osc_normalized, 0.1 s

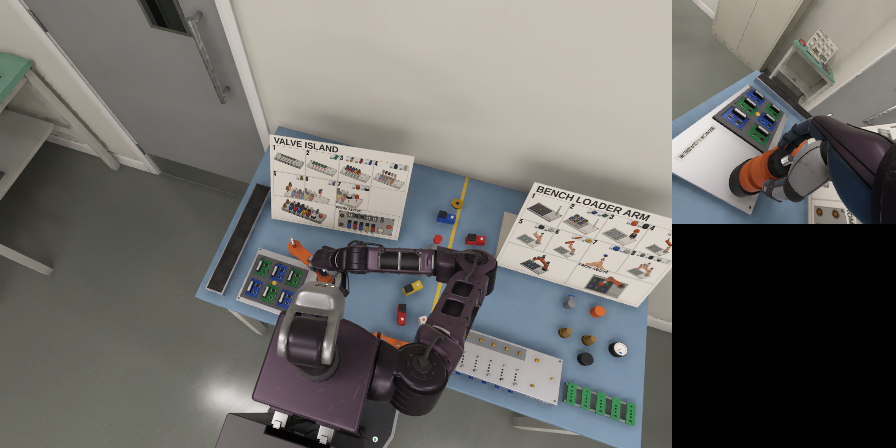R 318 94 956, 0 -1 -100, 15 99 -1, 43, tips 13 12 104, 20 67 106, 6 67 105, -8 34 55, -18 32 50. Base. Camera -8 -71 2076, 39 14 -91, 27 -96 -3

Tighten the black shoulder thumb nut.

[0.003, 0.002, 0.002, -0.003, 0.005, 0.242, -0.05, 0.000, 0.000, 0.000, 0.000, 0.000, 0.000, 0.000, 0.000, 0.000, 0.000, 0.000, 0.000, 0.000, 0.000, 0.000, 0.000, 0.000, 0.000]
